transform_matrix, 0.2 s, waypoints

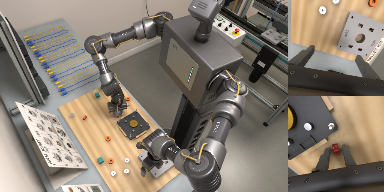R 393 -170 26, 0 0 -100, 98 -20 0, 33. L 408 260 156, 0 0 -100, -97 -24 0, 110. Base. Camera 715 572 1250, -35 -51 -79, -87 49 7
right matrix: 0.200 0.980 0.002 0.393 0.980 -0.200 -0.003 -0.170 -0.003 0.003 -1.000 0.026; gripper: 0.033
left matrix: 0.238 -0.971 0.001 0.408 -0.971 -0.238 -0.002 0.260 0.003 0.000 -1.000 0.156; gripper: 0.110
base: 0.000 0.000 0.000

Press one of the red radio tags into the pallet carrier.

right matrix: 0.201 0.980 0.002 0.393 0.980 -0.201 -0.002 -0.170 -0.002 0.003 -1.000 0.026; gripper: 0.000
left matrix: 0.238 -0.971 0.001 0.408 -0.971 -0.238 -0.002 0.260 0.002 0.000 -1.000 0.156
